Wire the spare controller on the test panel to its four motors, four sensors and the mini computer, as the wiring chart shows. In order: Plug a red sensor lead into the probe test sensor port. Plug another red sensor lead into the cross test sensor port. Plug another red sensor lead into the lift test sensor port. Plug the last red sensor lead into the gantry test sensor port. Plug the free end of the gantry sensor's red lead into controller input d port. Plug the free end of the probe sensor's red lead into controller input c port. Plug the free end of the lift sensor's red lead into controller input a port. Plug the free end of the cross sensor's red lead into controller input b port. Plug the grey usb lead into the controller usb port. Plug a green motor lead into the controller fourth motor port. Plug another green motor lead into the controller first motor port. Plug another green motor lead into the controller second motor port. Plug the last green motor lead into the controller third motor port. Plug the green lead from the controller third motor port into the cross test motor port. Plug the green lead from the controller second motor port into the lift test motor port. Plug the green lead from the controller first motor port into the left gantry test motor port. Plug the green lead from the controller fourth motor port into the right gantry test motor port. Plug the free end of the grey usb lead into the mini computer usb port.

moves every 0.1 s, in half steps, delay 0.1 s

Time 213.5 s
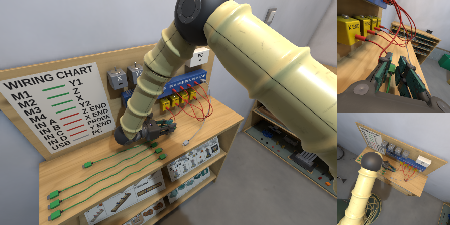C540 R500632381577533555559499419019e516511338

R505450496491476507500
R505450496492474509500
R504454498490472508500
R504460500491472507500
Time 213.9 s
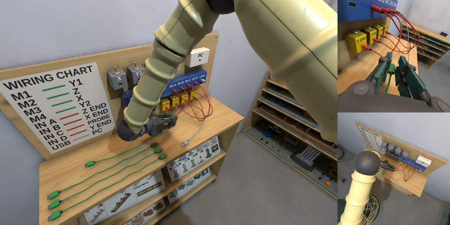C540 R501623380563540566573498431019e525496334

R503464502493472508500
R502466504495472504500
R504464505500470500500
R503466507503470499500
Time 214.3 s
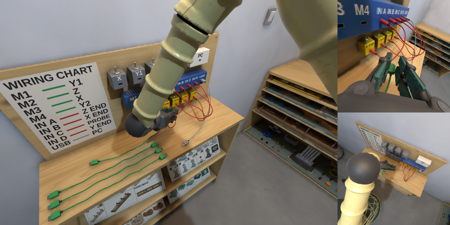C540 R502615381546544577586499449019e535485331

R500466507503470499500
R501468505503470499500
R502470504503470499500
R502472504503468499500
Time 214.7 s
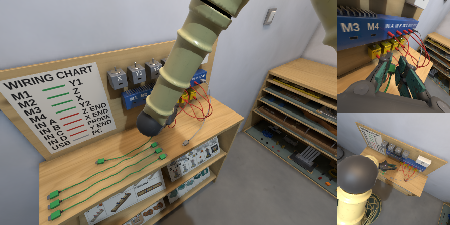C540 R502608382528542586595499470019e542477327

R503474507503468499500
R503476507503470499500
R501478505503470499500
R501482505503470499500
